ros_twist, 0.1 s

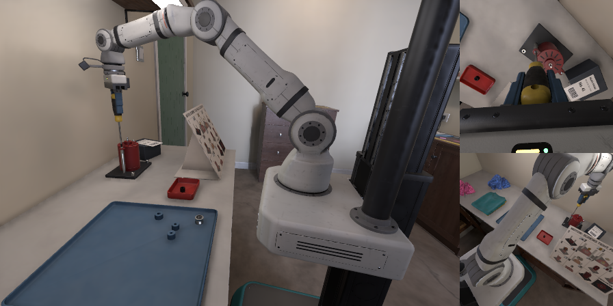R 731 -76 1046, 0 -1 -100, 81 -58 1, 31. Base. Camera 156 613 1164, 19 -93 -31, -97 -22 6

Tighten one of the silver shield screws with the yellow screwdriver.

twist: {linear: {x: 0.012, y: 0.002, z: -0.010}, angular: {x: -0.01, y: 0.05, z: -1.00}}
gripper: {position: 0.022}
cmd_vel: {linear: {x: 0.000, y: 0.000}, angular: {z: 0.00}}
